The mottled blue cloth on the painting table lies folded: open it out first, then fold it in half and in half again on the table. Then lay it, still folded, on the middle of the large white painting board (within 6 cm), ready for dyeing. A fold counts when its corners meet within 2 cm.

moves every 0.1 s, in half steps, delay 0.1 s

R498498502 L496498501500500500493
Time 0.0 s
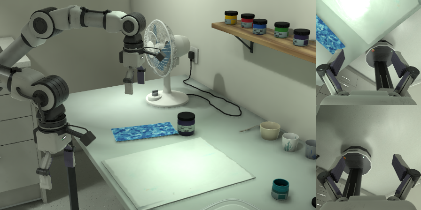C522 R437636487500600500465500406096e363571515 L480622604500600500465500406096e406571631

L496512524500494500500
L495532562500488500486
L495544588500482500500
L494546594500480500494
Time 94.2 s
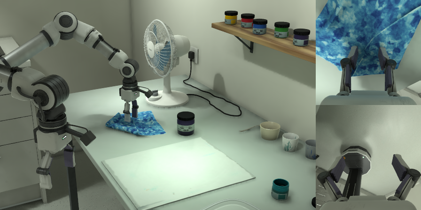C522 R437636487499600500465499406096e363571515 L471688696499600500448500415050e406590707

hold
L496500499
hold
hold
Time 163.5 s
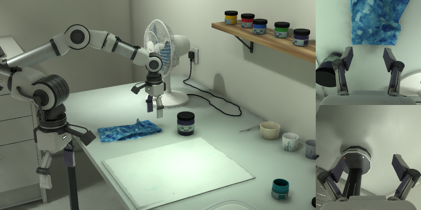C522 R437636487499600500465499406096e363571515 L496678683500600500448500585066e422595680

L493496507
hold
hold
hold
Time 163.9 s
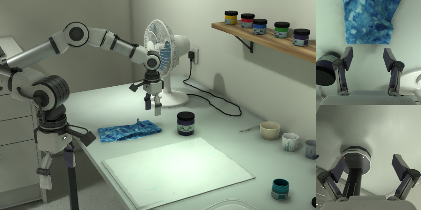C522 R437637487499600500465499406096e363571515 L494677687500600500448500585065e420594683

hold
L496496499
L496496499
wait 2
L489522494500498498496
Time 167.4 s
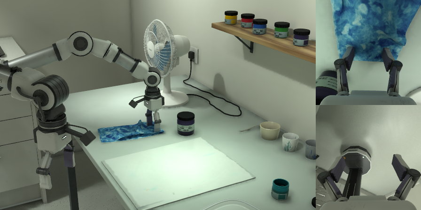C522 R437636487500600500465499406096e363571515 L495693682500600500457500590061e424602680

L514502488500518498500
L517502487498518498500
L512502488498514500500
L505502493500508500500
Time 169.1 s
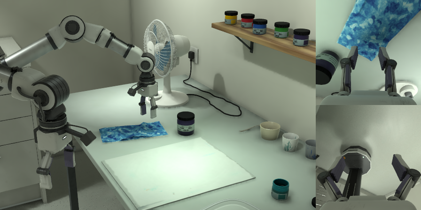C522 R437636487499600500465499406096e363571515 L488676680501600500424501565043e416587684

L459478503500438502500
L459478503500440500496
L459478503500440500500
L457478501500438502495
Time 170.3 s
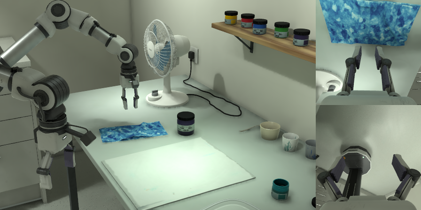C522 R437637487499600500465499406096e363571515 L471668681500600500403500475030e403576698

L504582464
L503572472
L498564486
L497552495
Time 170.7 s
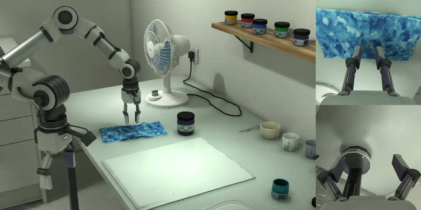C522 R437637487499600500465499406096e363571515 L473683674499600501403500475030e411581689

L498532498
L498510498
hold
L496496499
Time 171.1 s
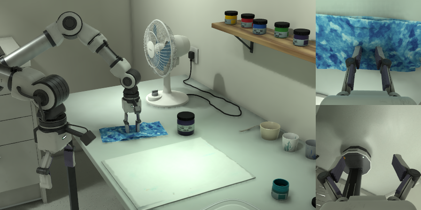C522 R437636487499600499465499406096e363571515 L473691674500600501403500475030e414585687

hold
L498500500
L498502500
L496502499
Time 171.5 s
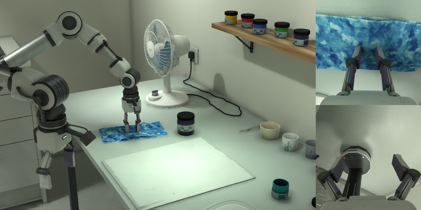C522 R437636487499600500465499406096e363571515 L473691674500600501403500475030e414585688

L496502499
L496502499
L498504500500500502493
hold
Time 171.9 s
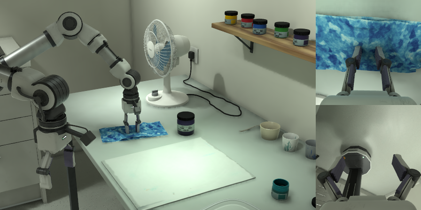C522 R437636487499600500465499406096e363571515 L473692674500600501403500475030e414585688

L496504497500502500490
L497504495500500500492
L497504495500500500490
hold
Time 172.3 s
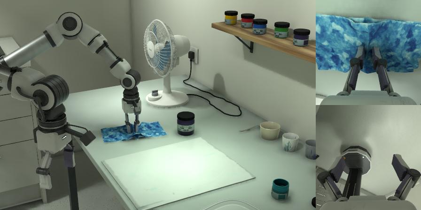C522 R437636487500600500465499406096e363571515 L473692673500600500403500475015e415586687

L496502497500500500495
L498502498500500500495
L499502496
hold
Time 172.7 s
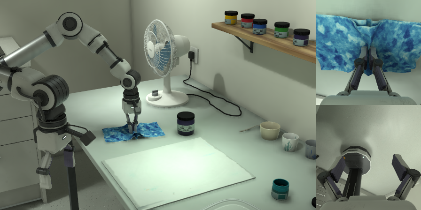C522 R437636487499600500465499406096e363571515 L473692673500600500403500475003e415586687

L496504497
L496504497
hold
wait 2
L498476500
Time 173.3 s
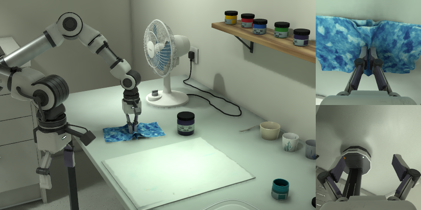C522 R437636487500600500465499406096e363571515 L473692672500600501403500475003e415586686

L500448500
L500432500
L500432500
L502434500501500494500
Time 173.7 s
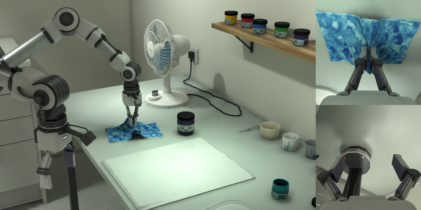C522 R437636487499600500465499406096e363571515 L474682673500600500403500475003e412581687

L506436501502500486500
L510436502506500479500
L513438504507500473500
L515442505507500471500
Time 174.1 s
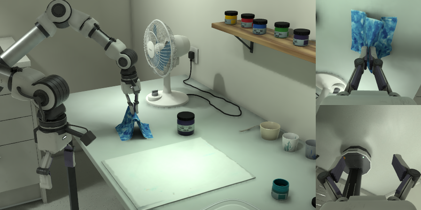C522 R437636487499600500465499406096e363571515 L476669673512599503404512475003e405574690

L517448505507500471500
L523460506509500471500
L531474507509500469500
L539484509507500469500
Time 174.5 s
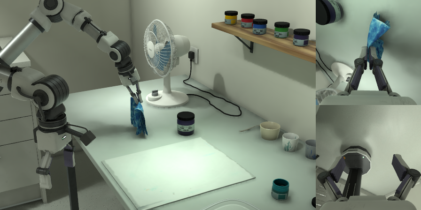C522 R437636487499600500465499406096e363571515 L481659675533594509409534477003e398569694

L539490509507500471500
L526496504503500480500
L506498501501500492500
hold
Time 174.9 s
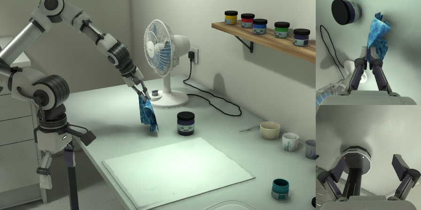C522 R437636487499600500465499406096e363571515 L488658676548587512416549478003e398569694

hold
L498498500
hold
hold
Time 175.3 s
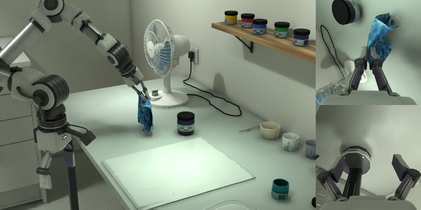C522 R437636487499600500465499406096e363571515 L488658676548587512416550478003e398569694

L494498499
L489506496
L481512495
L473518493
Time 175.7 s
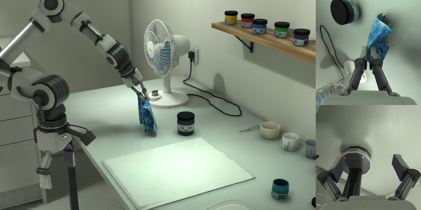C522 R437636487499600500465499406096e363571515 L487659676548587512416550478003e398569695

L467518492
L457520488
L449524487
L444530486
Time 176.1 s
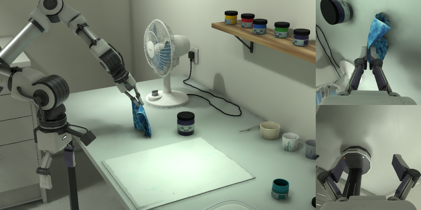C522 R437636487499600500465499406096e363571515 L479664674548587512416550479003e397569697

L444534486
L446540486
L448546487
L449550487
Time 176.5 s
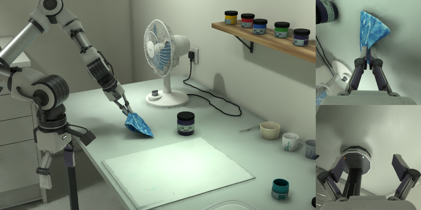C522 R437636487499600500465499406096e363571515 L468672671549587512416550478003e396571701

L451550487
L455548490
L459546491
L461544489
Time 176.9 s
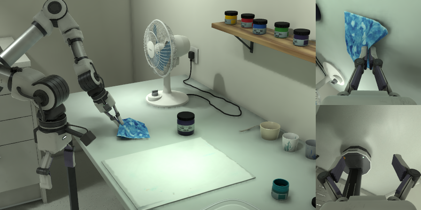C522 R437636487499600500465499406096e363571515 L459683669548587512416550478003e399575702

L465540490
L477524494
hold
hold
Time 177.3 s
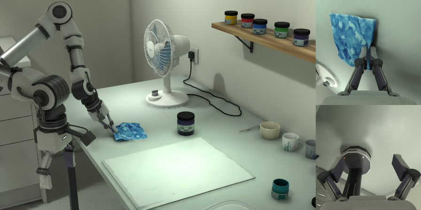C522 R437636487499600500465499406096e363571515 L453690667548587512416550478003e403578700

hold
hold
hold
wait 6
L510470504501500492500
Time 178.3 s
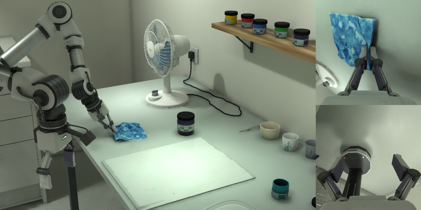C522 R437636487499600500465499406096e363571515 L453690667548587512416550478003e403578700

L521442508502500486500
L529428509504500487500
L535430510504498489500
L545430510
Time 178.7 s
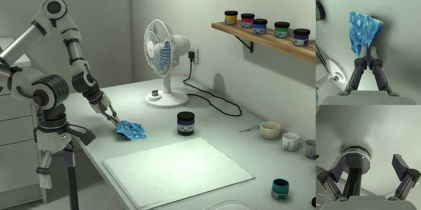C522 R437636487499600500465499406096e363571515 L458679669555583514420556479003e398575703

L551432511501500496500
L554434514
L556438516
L564450517
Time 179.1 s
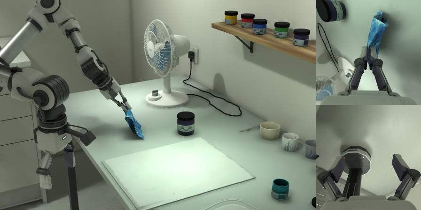C522 R437636487499600500465499406096e363572515 L470665672556581514421558479003e393570703

L572464517
L578478518
L580488520
L581492522
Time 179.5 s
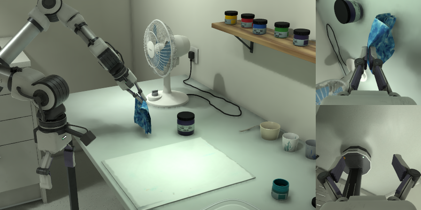C522 R437636487500600499465499406096e363571515 L486659676556581514421558479003e396569698

L576492519
L547494510
hold
L498496500
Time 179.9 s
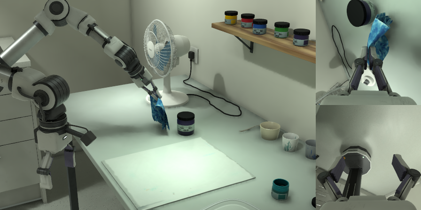C522 R437637487499600499465499406096e363571515 L499658679556582514421558479003e403572691

hold
hold
hold
L484514497
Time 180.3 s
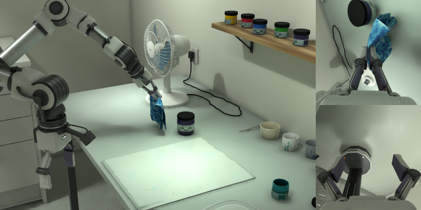C522 R437636487499600500465499406096e363571515 L499658679557581514422559479003e403572691

L467528492502500498500
L453532490
L442526486
L432524484
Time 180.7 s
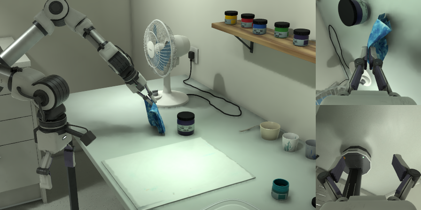C522 R437636487499600500465499406096e363571515 L494663678557580515422559480003e402573693

L426522481
L424526481
L428526481
L451518489
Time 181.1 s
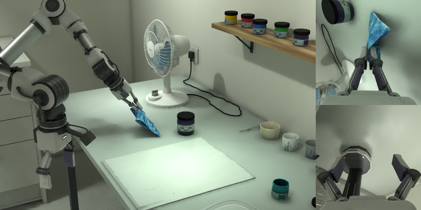C522 R437636487499600500465499406096e363571515 L477669673558580515422560480003e398572699

hold
L496500499
hold
hold
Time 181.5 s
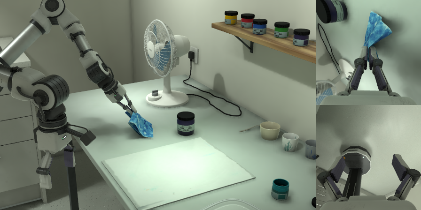C522 R437636487499600500465499406096e363571515 L473671672557580515422559480003e397572701

hold
hold
hold
L477520494
L457542488500500502500
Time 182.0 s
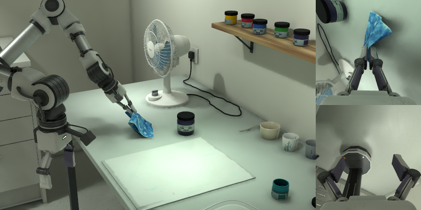C522 R437636487499600500465499406096e363571515 L473671672557581515422559480003e397572701

L449550487
L451550487
L453546488
L455544488
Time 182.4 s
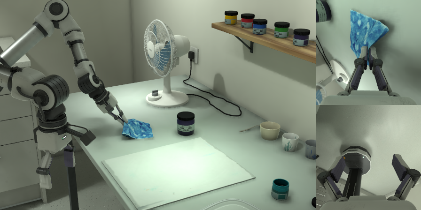C522 R437636487499600500465499406096e363571515 L463682670557581515421559480003e401576700

L459538489
L465530492
L477516494
L490504498
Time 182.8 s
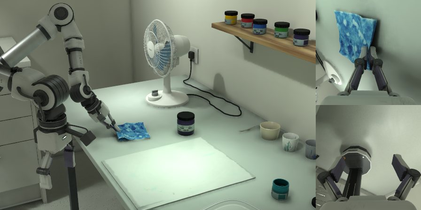C522 R437636487499600500465499406096e363571515 L456689668557581515422559480003e405579698

hold
hold
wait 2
L498496500498500500511
L498494500500500500521
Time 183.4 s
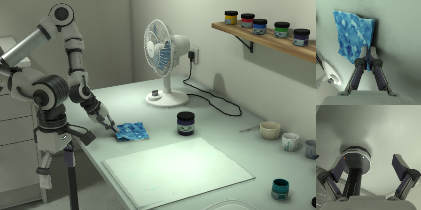C522 R437636487499600500465499406096e363571515 L455690668556581515421558480003e405580698

L498492500
L496488499500500500512
L492468499
L492448499500502500507
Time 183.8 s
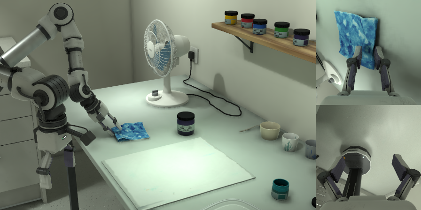C522 R437636487499600500465499406096e363571515 L455689668556581515421558480027e404579699

L508444503504514511500
L529452509508526524507
L549464513509534532500
L559470512510538534507
